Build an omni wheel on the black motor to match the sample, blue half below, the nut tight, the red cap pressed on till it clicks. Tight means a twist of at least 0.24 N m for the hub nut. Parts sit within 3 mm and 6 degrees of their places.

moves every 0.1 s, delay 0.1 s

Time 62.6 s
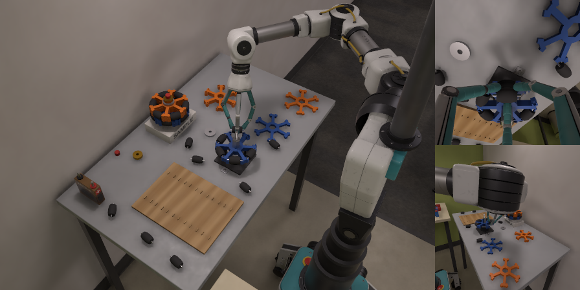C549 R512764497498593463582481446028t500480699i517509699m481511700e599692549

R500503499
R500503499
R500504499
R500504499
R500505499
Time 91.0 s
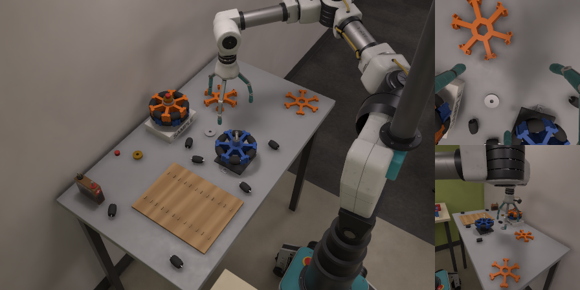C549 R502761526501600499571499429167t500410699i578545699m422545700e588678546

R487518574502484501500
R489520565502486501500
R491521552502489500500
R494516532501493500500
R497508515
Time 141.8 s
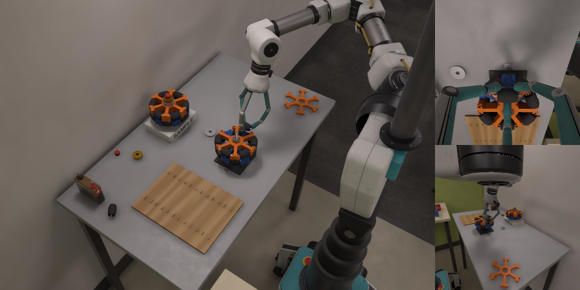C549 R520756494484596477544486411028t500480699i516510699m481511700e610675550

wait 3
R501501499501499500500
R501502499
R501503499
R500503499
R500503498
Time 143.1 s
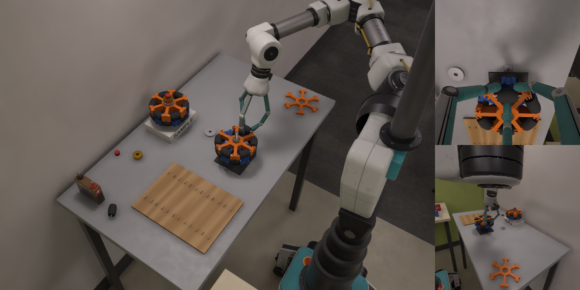C549 R520760494484596478545487412028t500480699i516510699m481511700e610677550

R500505499
hold
hold
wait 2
Rt500502499i496500499m506497498
Rt500499500i500500501m500500501
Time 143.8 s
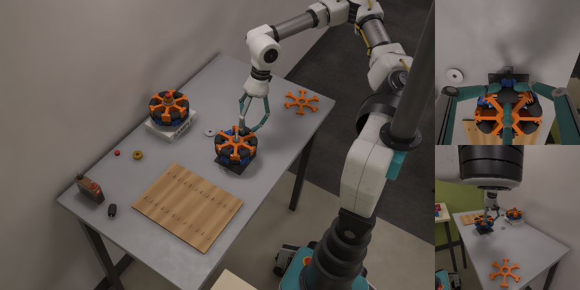C549 R520762494484596478545487412028t500480699i517510699m481511700e609678550

Ri501500500m499500500
Rt500498500i501501500m499501500
Rt500498500i502502499m499501499
Rt500497500i503502500m498501500
Rt500494501i507504500m495503500
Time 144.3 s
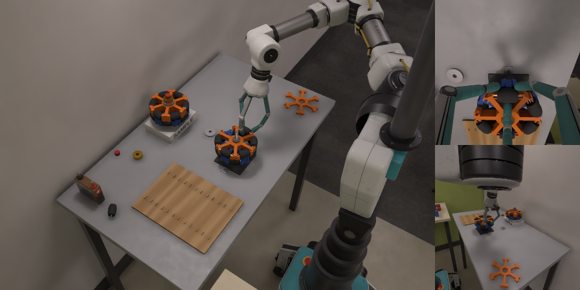C549 R520762494484596478545487412033t500478699i519511699m478513700e610678550

Rt500494501m496502500
hold
Rt500498500
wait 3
R502485498501500499500t500495500i505503500m496503500
R503470497503500498500t500491500i508505500m493504500
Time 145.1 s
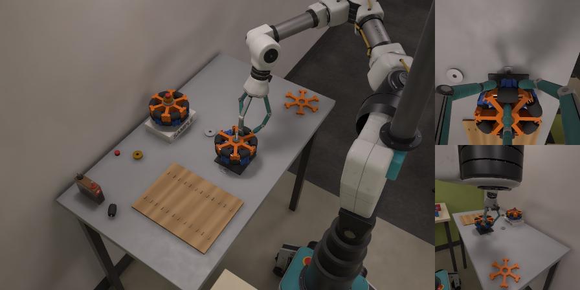C549 R520762494484596478545487412046t500471699i525515699m474515700e610678550

R503456489508500494500i507504500
R502450479513500490500e462459489
R499450470517500488500e445450482
R498453467517500488500e443450477
R499467475512500491500
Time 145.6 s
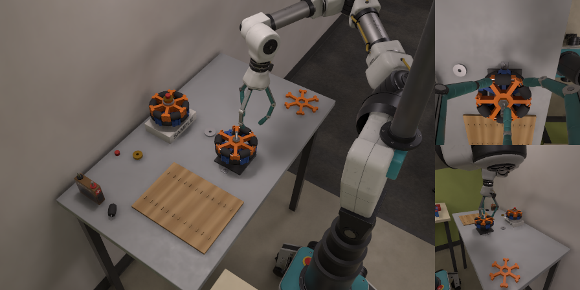C549 R521746490492599489544494411063t500462699i533519699m468519700e599666547

hold
R501494496502500498500
hold
hold
hold
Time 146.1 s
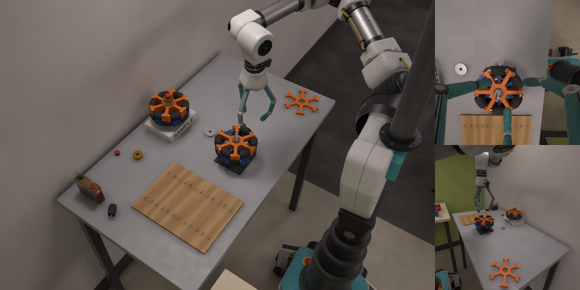C549 R521738485500600500544500410063t500462699i533519699m467519700e589657542

B501499505
B503496519
B506492536
B508490546
B508490543
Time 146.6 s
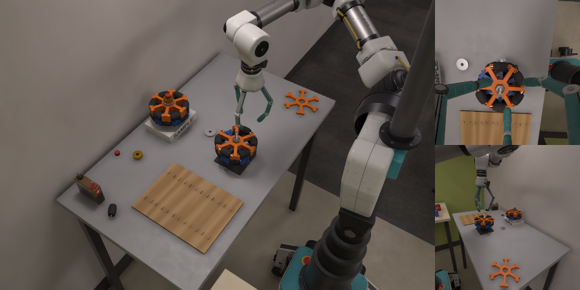C549 R517738482500600500549500413063t500462699i533519699m467519700e582657543

B505494528
hold
hold
hold
hold
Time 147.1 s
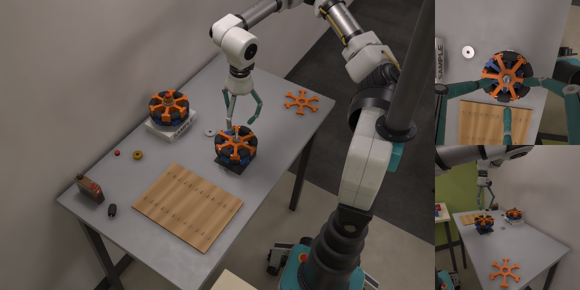C549 R511738479500600500556500417063t500462699i533519699m467519700e569657545

hold
hold
R488501491499504501500
R472504483498509501500
R454510472497515502500
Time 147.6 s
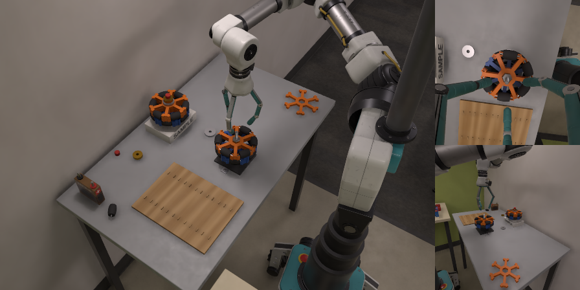C549 R510738479500600500555500417063t500462699i533519699m467519700e569657544

R442516466497519502500
R435520461496522503500
R433522459496523504500e449509465
R432522459496524505500
R432522459496524506500
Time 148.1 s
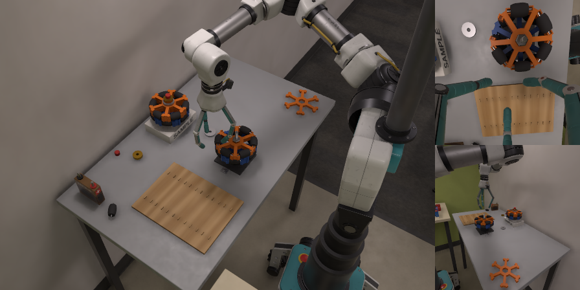C549 R487745465497600495532497405063t500462699i533519699m467519700e549659533

R432522459496524506500
R432523459497524506500
R432523459497524506500
R432522459498524507500
R432522459498524507500
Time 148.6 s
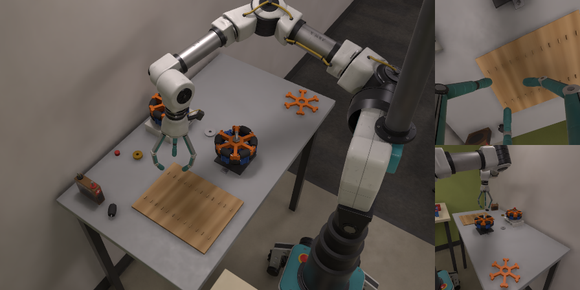C549 R458755448489599493498493400063t500462699i533519699m467519700e529665513

R432522459498524507500
R432523458498524507500
R434523459499523507500
R441525464500521507500
R451524471500517506500
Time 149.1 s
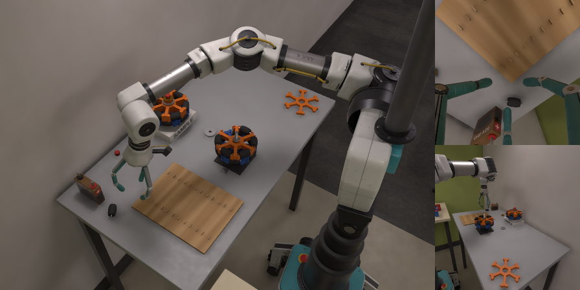C549 R429764432480598496466489407063t500462699i533519699m467519700e515676486

R468518482
R484509491500505503500
hold
hold
hold
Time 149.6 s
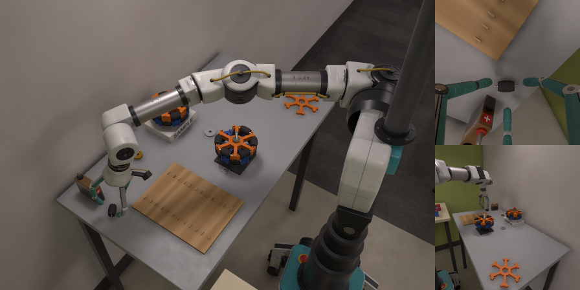C549 R415771424475597499452487413063t500462699i533519699m467519700e511686467

hold
hold
R500506501501499500500t500505500i496497500m505497500
R499513502501498500500
R497521502t500505500i496498500m505497500
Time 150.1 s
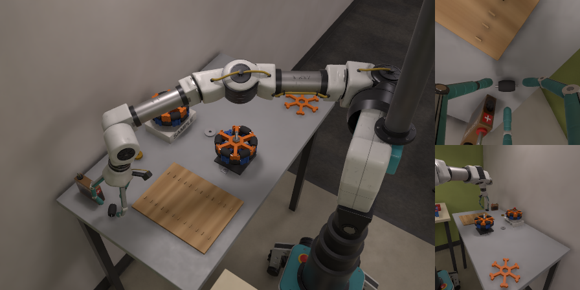C549 R415772424474597500453487413058t500465699i531518699m470517700e511686467

R495522501t500505500i496498500m505497500
R496520500t500505500i496498500m505497500
R497514499t500505500i496498500m505497500
Rt500505500i496498500m505497500
R500502500500500501500t500505500i496498500m505497500
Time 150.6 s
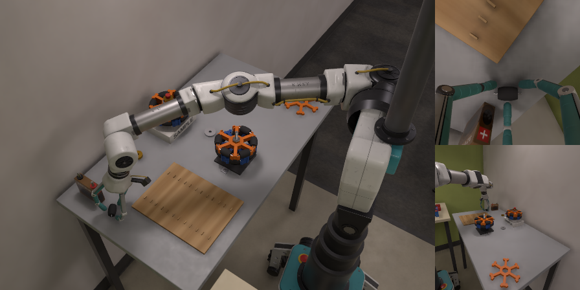C549 R413780425474597500454487412042t500473699i525515699m478513700e511693463

Rt500505500i496497500m505497500
Rt500505500i496497500m505497500
Rt500501500i496498500m501499499
Rt500501500i499500500m503498499
Rt500505498i494497498m508495497
